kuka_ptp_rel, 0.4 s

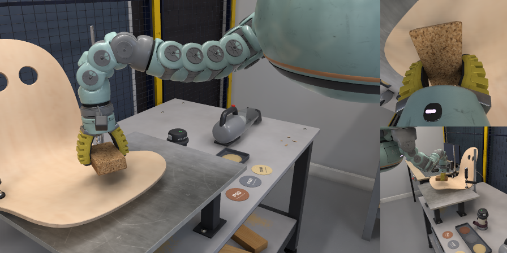R joints -47 17 -30 11 -33 -37 71, 251 424 271, -6 -5 -100, -30 95 -3, 58. Torso joints 738. Camera -492 372 631, 91 -18 -37, -19 -98 1

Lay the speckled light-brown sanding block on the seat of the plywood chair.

PTP_REL {A1 -1.93, A2 2.92, A3 2.50, A4 -5.12, A5 10.81, A6 4.59, A7 8.73}
GRIP(48.6)
